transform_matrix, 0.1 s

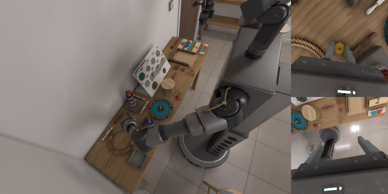R 340 -348 504, 0 0 -100, 0 -100 0, 110. L 583 344 22, 19 -28 -94, -82 -57 0, 30. Base. Camera 166 597 1118, 36 -41 -84, -87 -48 -14
right matrix: 1.000 0.001 -0.001 0.340 0.001 -1.000 0.001 -0.348 -0.001 -0.001 -1.000 0.504; gripper: 0.110
left matrix: 0.538 -0.820 0.194 0.583 -0.771 -0.572 -0.279 0.344 0.340 0.001 -0.940 0.022; gripper: 0.030
base: 0.000 0.000 0.000

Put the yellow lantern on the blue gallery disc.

left matrix: 0.539 -0.820 0.194 0.582 -0.771 -0.573 -0.279 0.345 0.340 0.001 -0.940 0.041; gripper: 0.019
